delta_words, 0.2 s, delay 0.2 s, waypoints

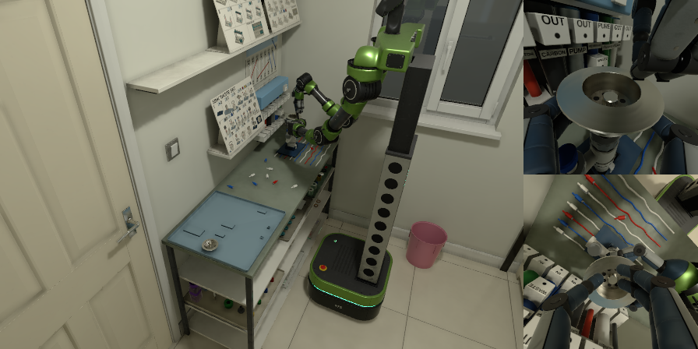R 236 916 2112, 0 100 0, 31 0 -95, 18, tips 0 -19 146, 12 16 147, -12 17 147. L 210 982 2099, -22 26 94, 97 -1 24, 68, tips 0 42 145, 12 -45 146, -12 -42 147. Base. Camera 1980, 0 56 83, 100 0 0

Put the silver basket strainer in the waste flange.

R left 1 near 1 open 23t500489500i500512500m500512500 L right 0 tipleft 1 open 15t500510500i500490500m500490500 B500499500
